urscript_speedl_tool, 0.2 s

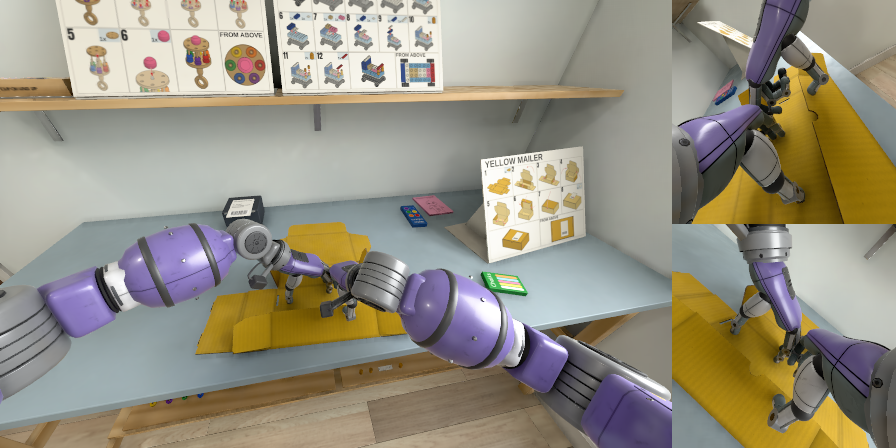R 12 442 323, -2 100 6, -32 -7 95, 32, tips 17 13 108, 16 78 107, 6 43 74, -10 40 66. L -65 463 356, -1 100 1, -93 -1 -36, 86, tips 15 3 124, 21 -95 126, 2 -101 125, -12 -97 122. Base. Head -6 35. Camera 480, 0 58 82, 100 0 0

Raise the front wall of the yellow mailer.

speedl(in_tool([-0.001, 0.012, 0.016, 0.00, 0.00, 0.00]), a=5) # right
rq_move(209) # right
set_thumb([0.000, 0.000, 0.000]) # right
set_index([0.000, 0.000, 0.000]) # right
set_middle([0.000, 0.000, 0.000]) # right
set_ring([0.000, 0.000, 0.000]) # right
speedl(in_tool([0.000, 0.000, 0.000, 0.00, 0.00, 0.00]), a=5) # left
rq_move(68) # left
set_thumb([0.000, 0.000, 0.000]) # left
set_index([0.000, 0.000, 0.000]) # left
set_middle([0.005, 0.011, 0.001]) # left
set_ring([0.000, 0.000, 0.000]) # left
set_base([0.000, 0.000, 0.00])
set_head([0.00, 0.00])
